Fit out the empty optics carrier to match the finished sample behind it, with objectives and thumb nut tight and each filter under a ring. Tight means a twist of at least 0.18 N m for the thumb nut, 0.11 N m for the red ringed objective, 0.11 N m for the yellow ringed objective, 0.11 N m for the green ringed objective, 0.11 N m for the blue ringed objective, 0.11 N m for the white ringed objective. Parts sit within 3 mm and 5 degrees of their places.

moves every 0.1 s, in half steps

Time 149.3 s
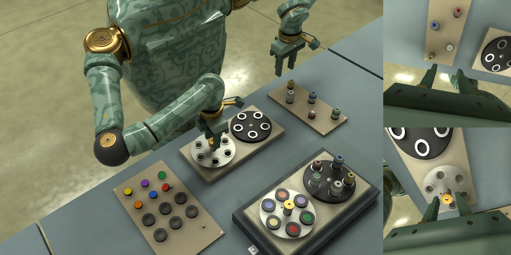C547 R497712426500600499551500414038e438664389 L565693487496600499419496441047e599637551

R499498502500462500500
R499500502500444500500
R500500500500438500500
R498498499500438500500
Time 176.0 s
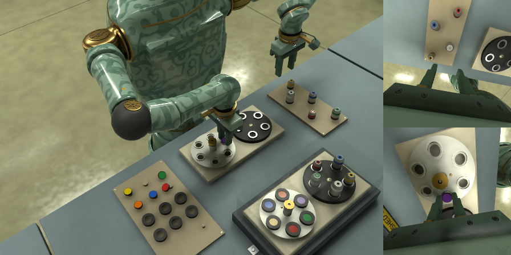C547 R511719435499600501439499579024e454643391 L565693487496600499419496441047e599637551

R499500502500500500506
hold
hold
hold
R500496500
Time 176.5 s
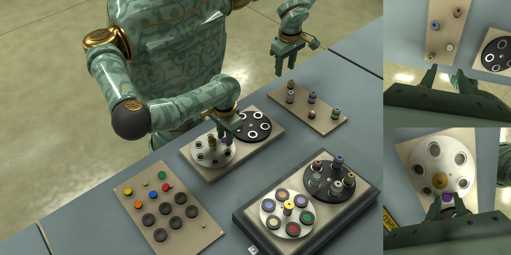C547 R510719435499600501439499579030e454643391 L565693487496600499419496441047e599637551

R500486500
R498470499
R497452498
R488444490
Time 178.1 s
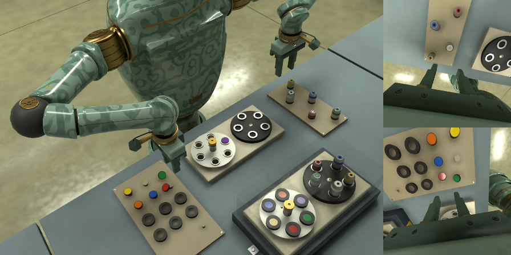C547 R469708402500600501439499579034e397636391 L565693487496600499419496441047e599637551

R429506443
R429504443499500502504
R431506445
R436514448
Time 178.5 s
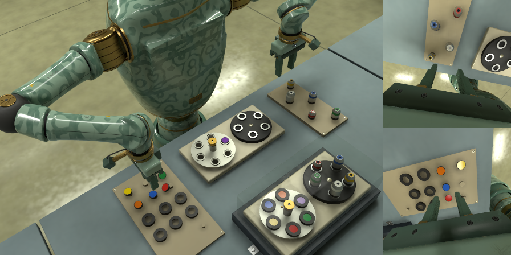C547 R454709390500600501439499579038e382640399 L565693487496600499419496441047e599637551

R445526456
R459536467
R477542481
R489540491500502500503
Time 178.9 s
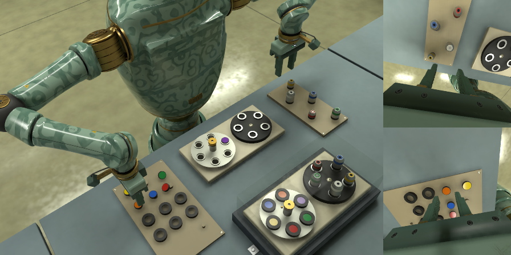C547 R445716383499600501439499579038e376643403 L565693487496600499419496441047e599637551

R498532496
R500526500498500499497
R502520501
R502514501
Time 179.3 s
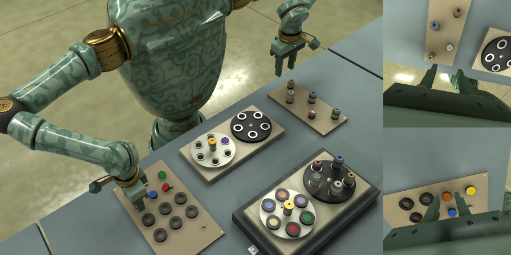C547 R445722383500600501440499580036e377644402 L565693487496600499419496441047e599637551

R500508500
R498504499
hold
hold
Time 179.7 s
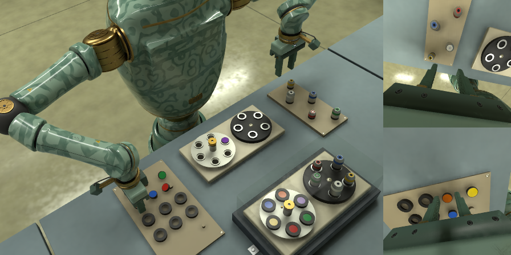C547 R445724382500600501440500580036e377645402 L565693487496600499419496441047e599637551

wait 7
R499500502500500500497
hold
R500500500500500500497
hold
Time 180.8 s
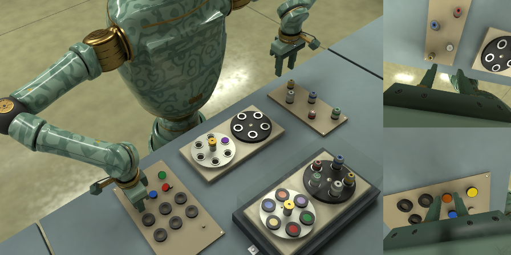C547 R445724383500600501440499580030e377645402 L565693487496600499419496441047e599637551

R500500500500500500497
hold
R499498502500500500497
hold
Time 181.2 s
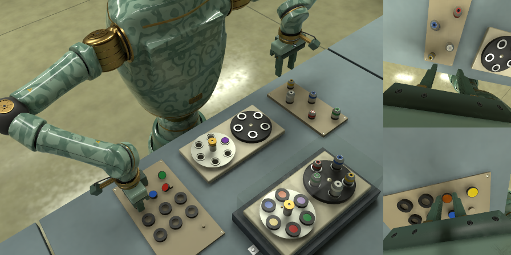C547 R445724383500600501440499580025e377645402 L565693487496600499419496441047e599637551

R500498500500500500497
R500500500
R500500500500500500497
hold
hold
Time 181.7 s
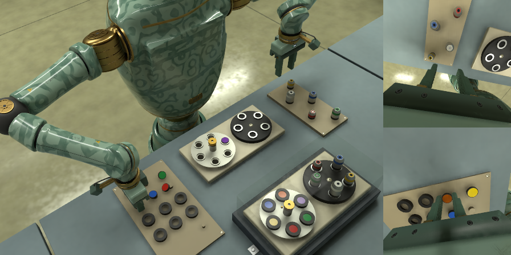C547 R445724382500600501440499580024e377645402 L565693487496600499419496441047e599637551

R501486503
R501472503
R502454504e495484504
R507440507
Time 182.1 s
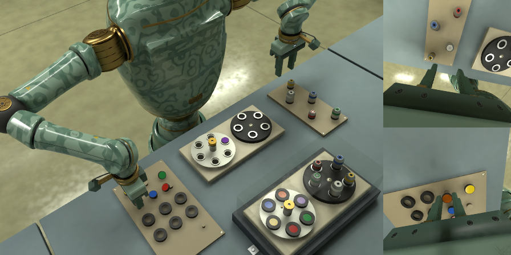C547 R445718383500600501440500580024e376643403 L565693487496600499419496441047e599636551

R524440525
R541450544
R554468557
R558486565
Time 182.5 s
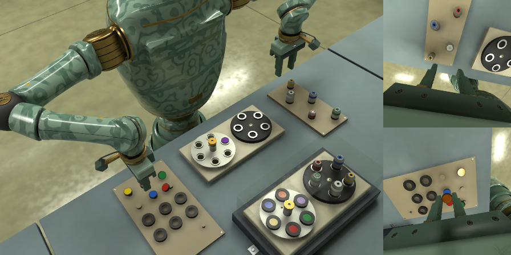C547 R453708391500600500440500580024e381639400 L565693487496600499419496441047e599636551

R560494566
R561494569e567478464
R562496570502500501500
R563496568
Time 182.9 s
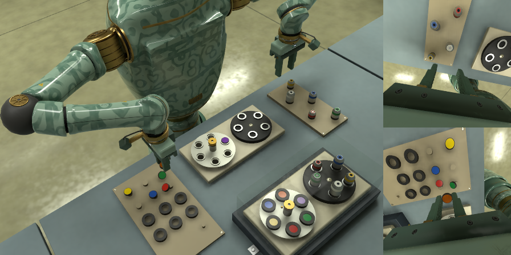C547 R466707406499600500440499580024e396635392 L565693487496600499419496441047e599637551

R565496569
R566498572
R566498572
R567496570
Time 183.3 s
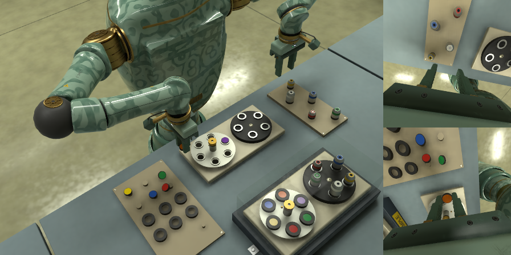C547 R480706421498600500440499580024e418634387 L565693487496600499419496441047e599637550

R568494569
R566496568
R559506561
R549516550
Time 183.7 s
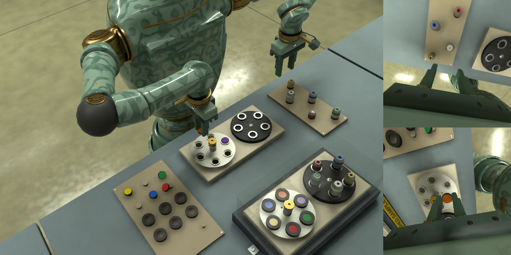C547 R494706435498600500440499580024e440634388 L565693487496600499419496441047e599637550

R534530533
R520538517
R508538505
R502532501
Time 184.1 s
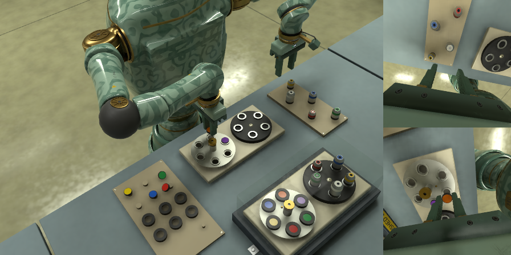C547 R499713440499600501440499580024e449640389 L565693487496600499419496441047e599637551

R499522502
R500516500
R500510500
R498506499
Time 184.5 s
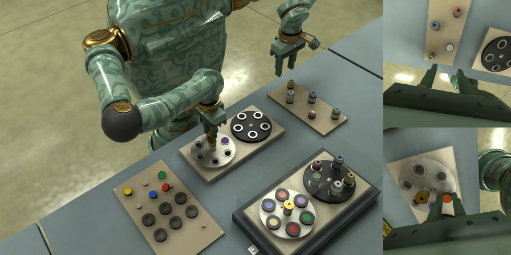C547 R499717440499600501440499580024e449642389 L565693487496600499419496441047e599637551

R498504499
hold
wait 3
R500500500
R500502500
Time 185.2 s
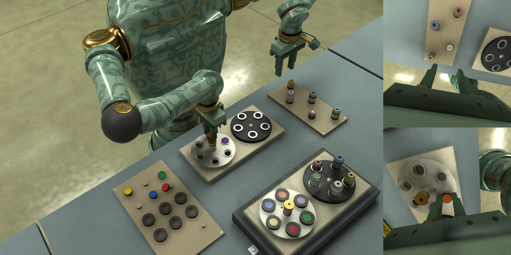C547 R499718439499600501440499580024e449643389 L565693487496600499419496441047e599637551

R502502501
hold
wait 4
R497500501
hold
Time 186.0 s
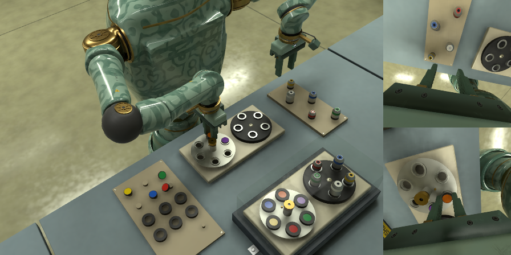C547 R499718440499600501440499580024e449643389 L565693487496600499419496441047e599637551

hold
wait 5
R500502500
hold
R501502503
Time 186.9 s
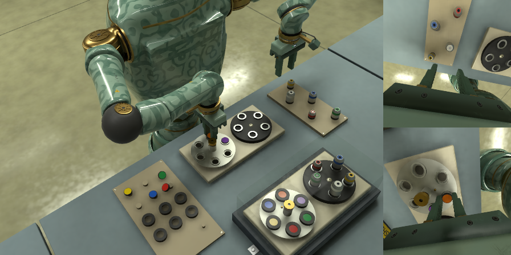C547 R499719439499600501440499580024e449643389 L565693487496600499419496441047e599637551

hold
R500500500
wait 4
R498502499
hold
hold
hold
R499502502500500500506
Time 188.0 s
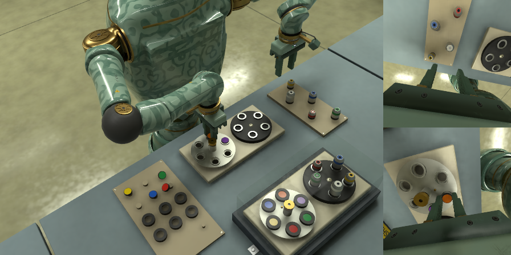C547 R499719439499600501440499580024e449643389 L565693487496600499419496441047e599637551

hold
hold
hold
R500494500
R500484500
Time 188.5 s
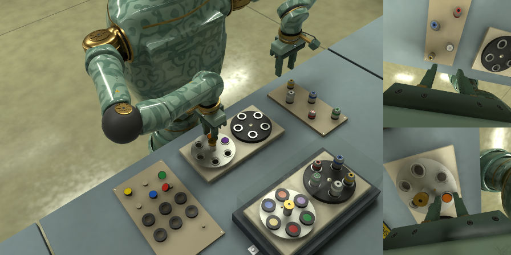C547 R499719440499600501440499580030e449643389 L565693487496600499419496441047e599637551

R498468499
R496450500
R482446487
R461456464
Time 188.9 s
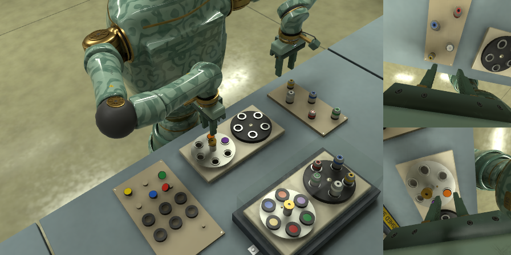C547 R498709438499600501440499580030e445637388 L565693487496600499419496441047e599637551

R447472445
R439492435
R437504434499500502504
R439508435
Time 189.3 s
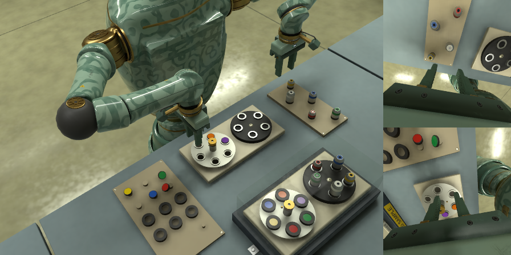C547 R485706425499600501440499580034e424634386 L565693487496600499419496441047e599637551

R442508435
R440510434
R440510434
R438508433
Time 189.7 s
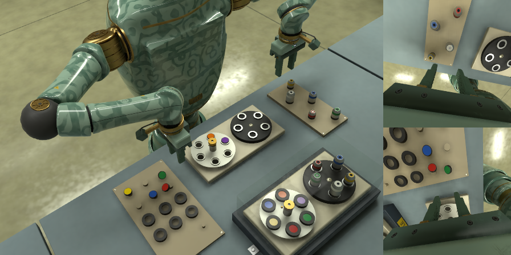C547 R473708411499600501440499580034e404636389 L565693487496600499419496441047e599637551

R437506432
R436508433e423506532
R443516440500498500505e441508529
R457526449
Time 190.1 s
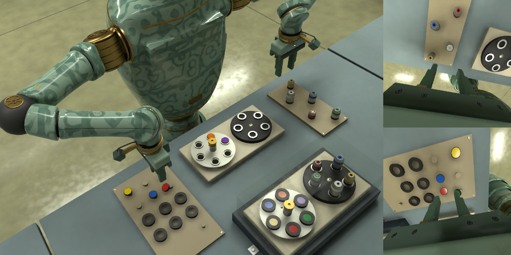C547 R460711397500600501439499579036e387638396 L565693487496600499419496441047e599637551

R470534462499500502500
R482540479499502502497
R492540490
R497534498
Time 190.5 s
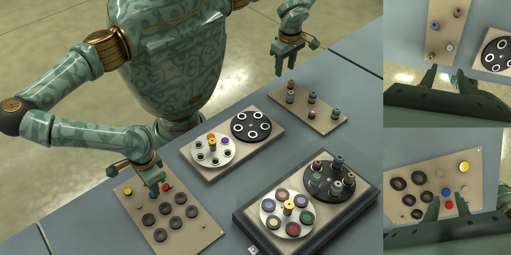C547 R455719391499600502440498580036e385641397 L565693487496600499419496441047e599637551

R498524499
R500516500
R500512500
R500508500
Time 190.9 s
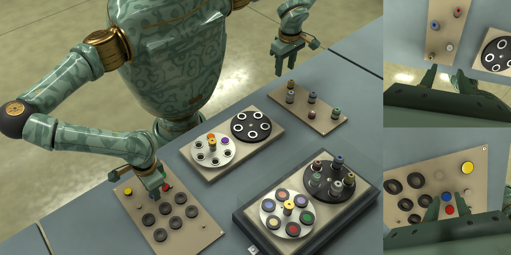C547 R455723391499600501440499580036e386643396 L565693487496600499419496441047e599637551

hold
R497502501
hold
R500500500
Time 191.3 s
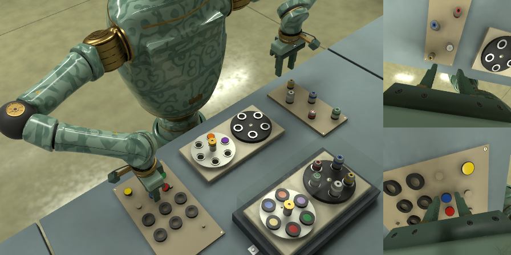C547 R455724391499600501440499580036e386643396 L565693487496600499419496441047e599637551

hold
hold
hold
R498498499
R498496499500500500497
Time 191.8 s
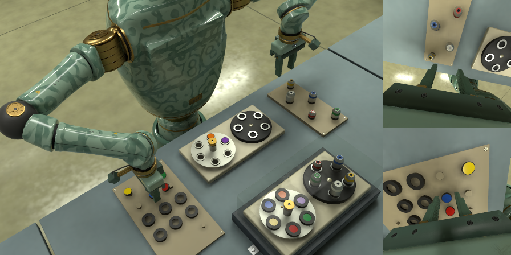C547 R455724391499600501440499580035e386643396 L565693487496600499419496441047e599637551

hold
R500498500500500500497
hold
R500500500500500500497
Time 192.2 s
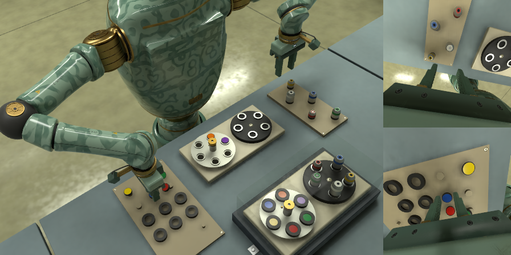C547 R455724391499600501440499580027e386643396 L565693487496600499419496441047e599637551

hold
R499500502500500500497
hold
R500498500500500500497
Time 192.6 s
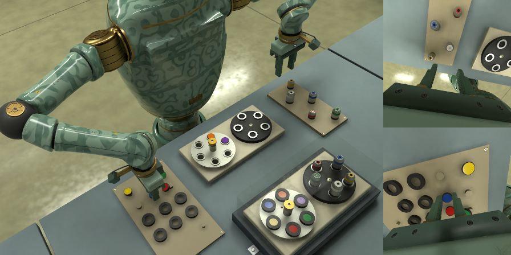C547 R455724391499600501440499580024e386643396 L565693487496600499419496441047e599637551

hold
R500500500500500500497
R499500502
hold
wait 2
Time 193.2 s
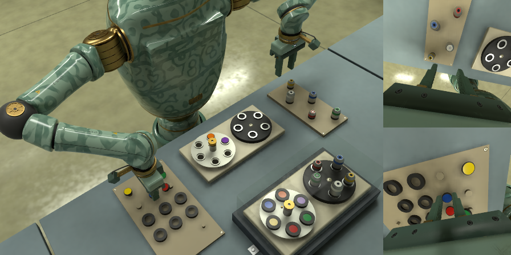C547 R455724391499600501440498580024e386643396 L565693487496600499419496441047e599637551

R498488499
R497474501
R501456503
R505442508
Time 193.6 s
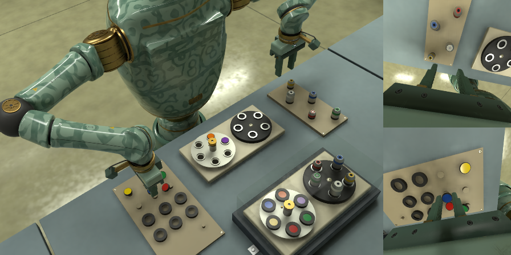C547 R455717391499600501440499580024e384641397 L565693487496600499419496441047e599637551

R520440524
R536448544
R549466557
R553484562e560476472
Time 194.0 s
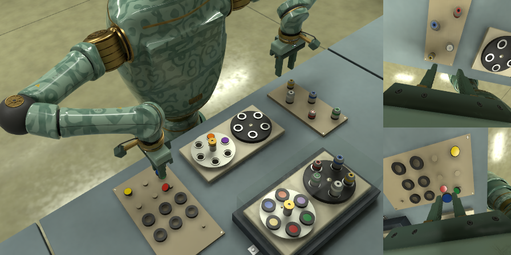C547 R463707401499600501440499580024e389637395 L565693487496600499419496441047e599637551

R553492566500498500500
R554492567
R556494569
R556496569
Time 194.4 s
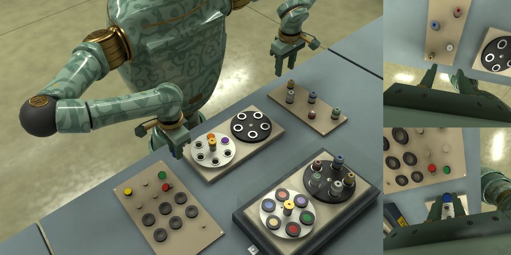C547 R475706415499600500439499579024e406634389 L565693487496600499419496441047e599637551

R556496569
R554498567
R547508560
R540518549
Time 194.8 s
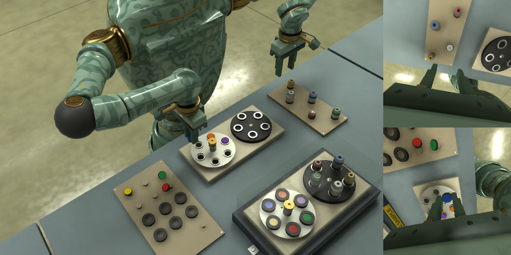C547 R486707429498600500439499579024e426634386 L565693487496600499419496441047e599637551

R526528533
R514536519
R507534507
R502526501
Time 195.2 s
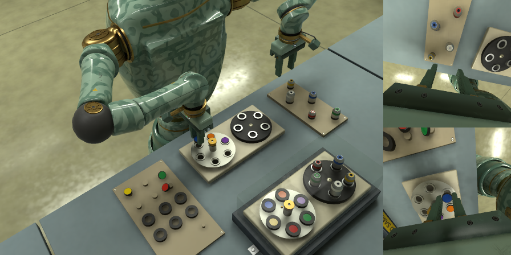C547 R489714432499600501439499579024e435638386 L565693487496600499419496441047e599637551

R500520500
R500516500
R500510500498500499500
R499504502
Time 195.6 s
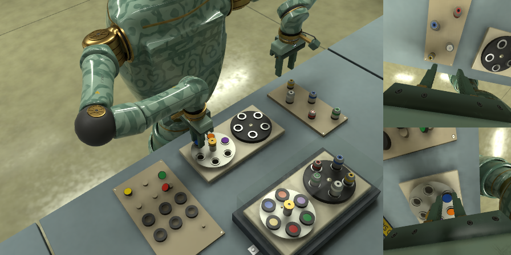C547 R489717432499600500439499579024e435641386 L565693487496600499419496441047e599637551

R499502502
hold
R500500500
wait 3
R500502500
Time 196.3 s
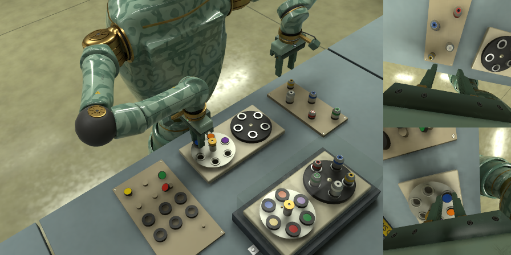C547 R489717432499600500439499579024e435641386 L565693487496600499419496441047e599637551

hold
R499502502
R499502502
hold
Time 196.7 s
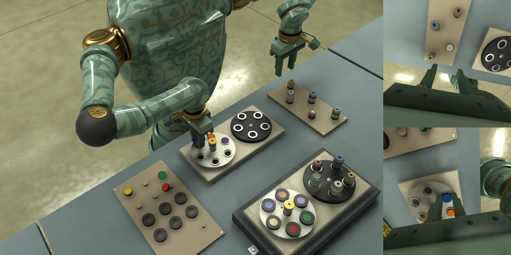C547 R489718432499600500439499579024e435641386 L565693487496600499419496441047e599637551

R500500500
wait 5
R502500501
hold
hold
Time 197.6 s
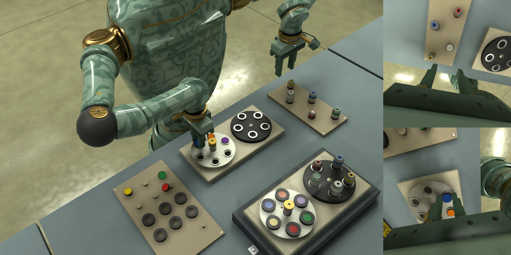C547 R490718432499600500439499579024e436642386 L565693487496600499419496441047e599637551

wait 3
R497498501
hold
hold
R499498502
hold
R500498500
R500498500
hold
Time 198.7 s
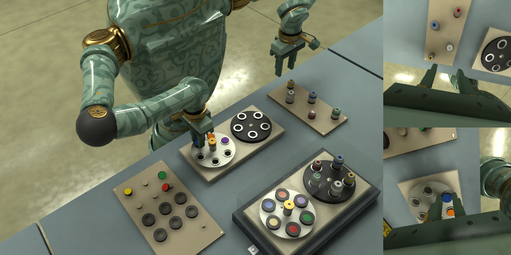C547 R489718432499600500439499579024e436641386 L565693487496600499419496441047e599637551

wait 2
R499500502
R499502502
hold
R500502500
